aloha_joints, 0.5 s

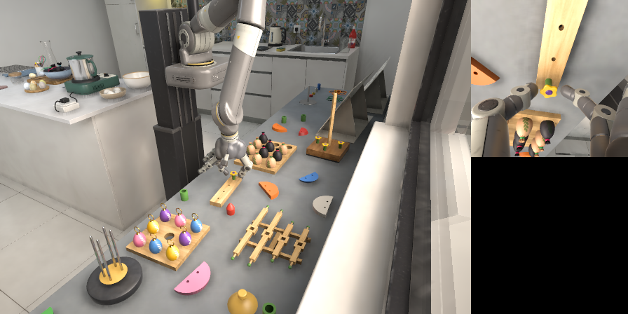R joints 18 58 -25 122 -108 -39 -99, 330 -204 852, -10 24 -96, -97 -23 5, 36, tips 0 -31 176, 30 122 159, 0 29 178, -30 124 157. Torso joints 922. Base. Camera 840 -1044 1451, -45 76 -48, 87 49 -3
[0.315, 1.008, -0.435, 2.133, -1.883, -0.672, -1.730, 0.24, 0.000, -0.031, 0.176, 0.030, 0.122, 0.159, 0.000, 0.029, 0.178, -0.030, 0.124, 0.157, 0.922, 0.000, 0.000, 0.000]

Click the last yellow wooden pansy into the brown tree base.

[0.315, 1.008, -0.435, 2.133, -1.883, -0.672, -1.729, 0.06, 0.000, -0.022, 0.176, 0.030, 0.125, 0.157, 0.000, 0.019, 0.178, -0.030, 0.124, 0.157, 0.923, 0.000, 0.000, 0.000]
